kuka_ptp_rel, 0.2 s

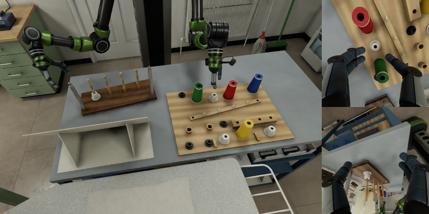R joints 70 21 103 46 -104 159, 346 -602 96, 14 39 -91, -94 33 0, 110, tips 0 -65 146, 12 62 147, -12 63 147. L joints -7 23 111 7 -93 153, 619 169 138, 11 19 -98, 85 -53 -1, 46, tips 0 32 145, 12 -31 146, -12 -31 146. Torso joints 597. Base. Camera 1207 -209 813, -59 10 -80, 21 98 -4

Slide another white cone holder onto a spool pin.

R: GRIP(110.3)
L: PTP_REL {A1 0.38, A2 -2.38, A3 -2.50, A4 0.28, A5 4.80, A6 -0.90}
L: GRIP(45.6)
